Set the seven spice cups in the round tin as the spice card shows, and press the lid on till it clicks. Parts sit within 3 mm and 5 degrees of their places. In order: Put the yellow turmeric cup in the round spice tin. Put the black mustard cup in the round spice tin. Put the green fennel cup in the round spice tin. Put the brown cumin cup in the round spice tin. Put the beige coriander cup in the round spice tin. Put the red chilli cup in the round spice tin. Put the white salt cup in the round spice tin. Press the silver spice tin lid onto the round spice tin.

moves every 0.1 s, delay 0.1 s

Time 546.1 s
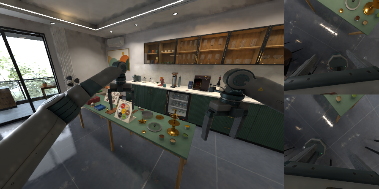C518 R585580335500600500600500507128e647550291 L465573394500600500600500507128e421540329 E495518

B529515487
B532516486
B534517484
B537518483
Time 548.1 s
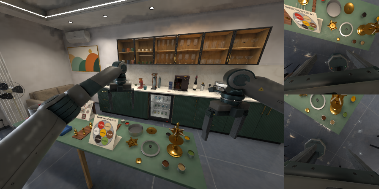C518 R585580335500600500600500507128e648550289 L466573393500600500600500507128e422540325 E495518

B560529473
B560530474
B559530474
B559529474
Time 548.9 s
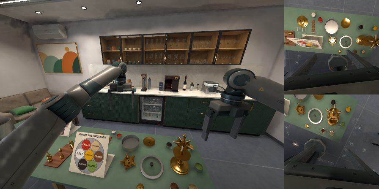C518 R585580335500600500600500507128e648550289 L466573393500600500600500507128e422540325 E495518

B554527476
B553526477
B551525477
B550524478
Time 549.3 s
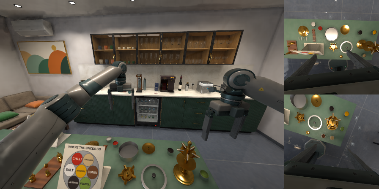C518 R585580335500600500600500507128e648550289 L466573393500600500600500507128e422540326 E495518

R500499498 B548524479
B546523480
B543522480
B541521481
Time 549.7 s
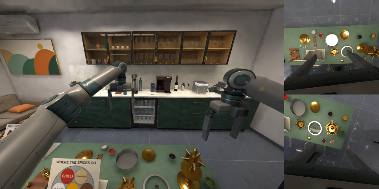C518 R585580335500600500600500507128e648550289 L466573393500600500600500507128e422540326 E495518

B539520483
B537518484
B534517485
B532516486
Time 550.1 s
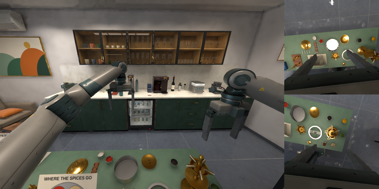C518 R585580335500600500600500507128e648550290 L466573393500600500600500507128e422540327 E495518

B529514487
B526513488
B522512490
B520510491
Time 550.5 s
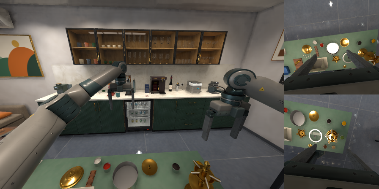C518 R585580335500600500600500507128e648550290 L466573393500600500600500507128e422540327 E495518

B517508492
B514507494
B511506495
B508504497
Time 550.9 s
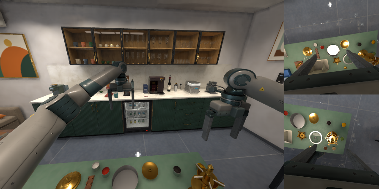C518 R585580335500600500600500507128e647550290 L466573393500600500600500507128e421540328 E495518

B504502498
hold
hold
hold
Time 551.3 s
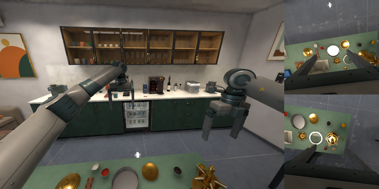C518 R585580335500600500600500507128e647550290 L466573393500600500600500507128e421540329 E495518

hold
hold
E499504
E496523
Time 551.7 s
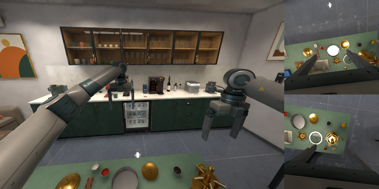C519 R585580335500600500600500507128e647550291 L465573393500600500600500508128e421540329 E495519

E490555
E484589
E480614
E478622
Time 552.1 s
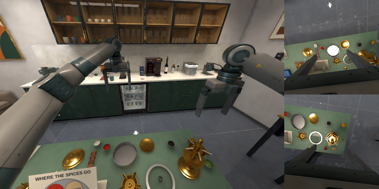C532 R581574340500600500599500512128e644544298 L459567393500600500599500512128e417534327 E493532

E480611
E485582
hold
hold
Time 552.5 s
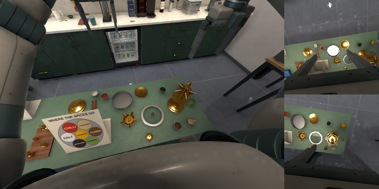C557 R571565352500600500598500519128e638535316 L446559395500600500598500520128e410526326 E488557

hold
hold
hold
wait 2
R500501501500500500496
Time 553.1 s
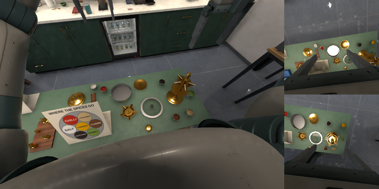C560 R570565353500600500598500520128e637535317 L444558396500600500598500520128e409525326 E488560

R502503504500501500488e500497499
R505507510500502500500e502497497
R509510516500503500486e503494495
R512515523500504500500e504494494
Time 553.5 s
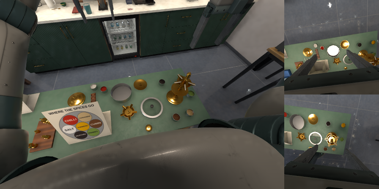C560 R572566356500600499598500519103e638534317 L444558396500600500598500520128e409525326 E488560

R515519529501505500481e503498496
R518524537501506500500e500504501
R520528542501507500481e498508504
R521533544501508500500
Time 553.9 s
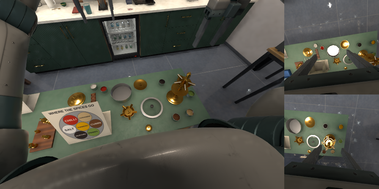C560 R577573366500600499599501514069e639533315 L444558396500600500598500520128e409525326 E488560

R521537544501508500480
R520541543501508499500
R520544543501508499481
R518547540501508499500
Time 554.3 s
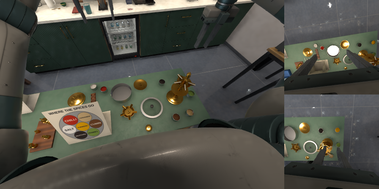C560 R584585380499600499600501505030e638537317 L444558396500600500598500520128e409525326 E488560

R517550537501508499491
R515554533502508500500
R513557530502508500500
R511559525502508500500
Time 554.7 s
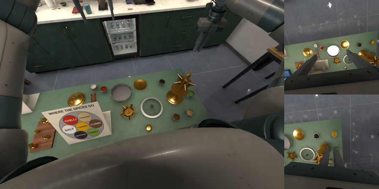C560 R590604393499600499600501495016e635544321 L444558396500600500598500520128e409525326 E488560

R510560521501508499500e490520510
R509561516501508499500e490519510
R508561513501507500500
R506555509501507500500
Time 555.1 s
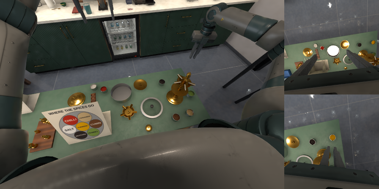C560 R593623400500600499599500486016e632550324 L444558396500600500598500520128e409525326 E488560

R504547506501506500500
R501538504501505500500
R500532503501504500500
R500525501501504500500
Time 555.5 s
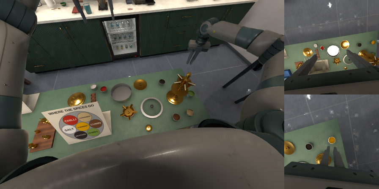C560 R594638402500600499598500480016e630556325 L444558396500600500598500520128e408525326 E488560

R499519501
R499511500
hold
hold
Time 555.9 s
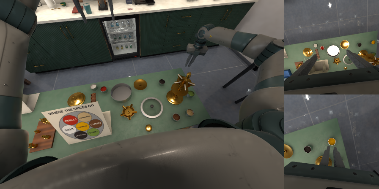C560 R595643402500600500597500478016e630558326 L444558396500600500598500520128e409525326 E488560

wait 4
R499497498
R499497497
hold
R499497498
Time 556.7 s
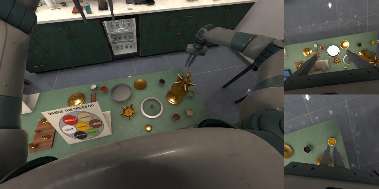C560 R594643402500600500598500478016e630558325 L444558396500600500598500520128e409525326 E488560

hold
hold
hold
R499502499
R500506499
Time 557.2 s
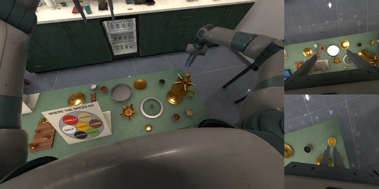C560 R594643402500600500598500478016e630558325 L444558396500600500598500520128e409525326 E488560

R500513499
R500519499
R499526499
R499533500
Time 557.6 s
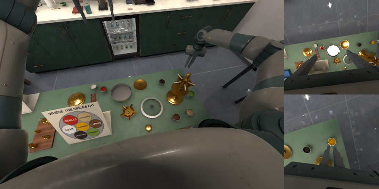C560 R595647402500600500597500478016e629561326 L444558396500600500598500520128e409525326 E488560

R501540500500500499500
R502544501
R502543500
R500538500
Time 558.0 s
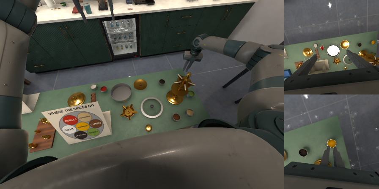C560 R595660403500600499597500478016e626567328 L444558396500600500598500520128e409525326 E488560

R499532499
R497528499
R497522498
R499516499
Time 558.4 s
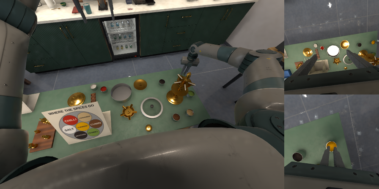C560 R595670403500600499598500478016e623571329 L444558396500600500598500520128e409525326 E488560

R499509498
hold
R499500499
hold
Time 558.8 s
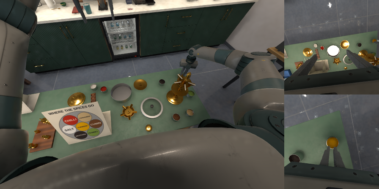C560 R595675403500600500597500478016e622573329 L444558396500600500598500520128e409525326 E488560

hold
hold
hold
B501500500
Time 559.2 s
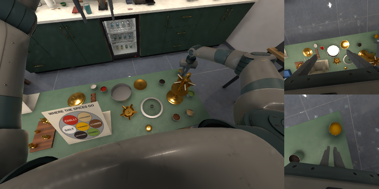C560 R595675403500600500597500478016e622573329 L444558396500600500598500520128e409525326 E488560

B507498500
L499499498 B518495500
B528492500
B530491500
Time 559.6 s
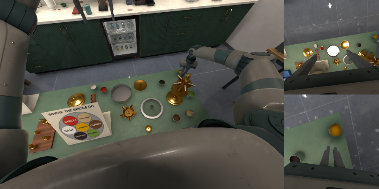C560 R595674404500600500597500478016e622573331 L444557396500600500598500520128e409525328 E488560

B524493500
B513496500
hold
hold
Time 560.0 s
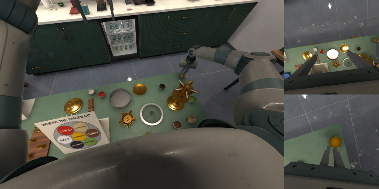C560 R595676401500600499597500478016e622573326 L444559395500600499598500520128e408524323 E488560

hold
hold
hold
hold
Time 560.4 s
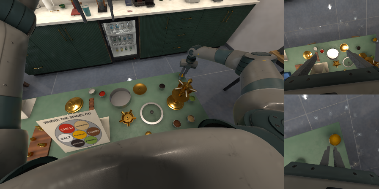C560 R595674403500600500598500478016e622573330 L444557396500600500598500520128e409525327 E488560

hold
hold
hold
hold
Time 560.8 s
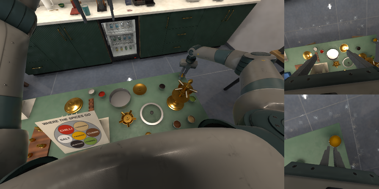C560 R595675403500600500597500478016e622573329 L444558395500600500598500520128e408525326 E488560

hold
hold
hold
R501498501500501500500
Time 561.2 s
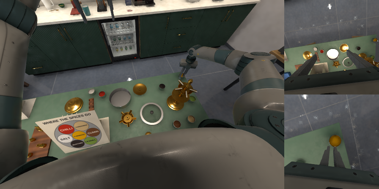C560 R595675403500600500597500478016e622573329 L444558396500600500598500520128e409525326 E488560

R502498504
R505499509500503500500
R507501514500504500500
R510503516500505500500
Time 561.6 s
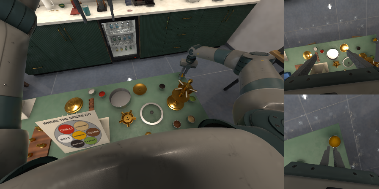C560 R596675405500600500597500476016e620574331 L444558396500600500598500520128e409525326 E488560

R509505516501505500500
R507506512501505500500
R505505507
R502503503
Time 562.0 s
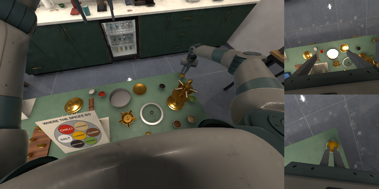C560 R599677409500600500596500471016e617576332 L444558396500600500598500520128e409525326 E488560

R501501500
hold
hold
hold
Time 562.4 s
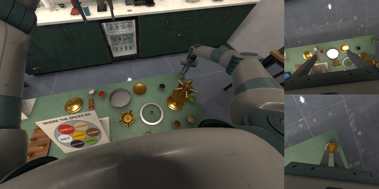C560 R599678411500600500595500470016e615576333 L444558396500600500598500520128e409525326 E488560

R500501498
R500503498
R500507498
R499510498
R499510498
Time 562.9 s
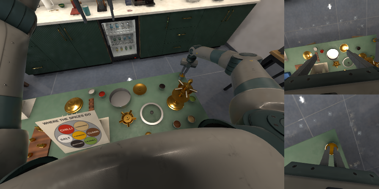C560 R600680410500600500595500470016e615578333 L444558396500600500598500520128e409525326 E488560

R499508498500500500517
R499504498
R499502498
hold
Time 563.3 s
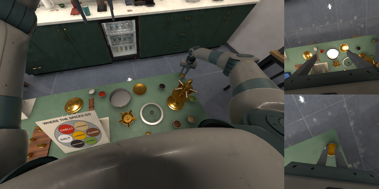C560 R600682411500600500595500470027e614579334 L444558396500600500598500520128e409525326 E488560

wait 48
R499500498
R500497498
R500494498
R500489498
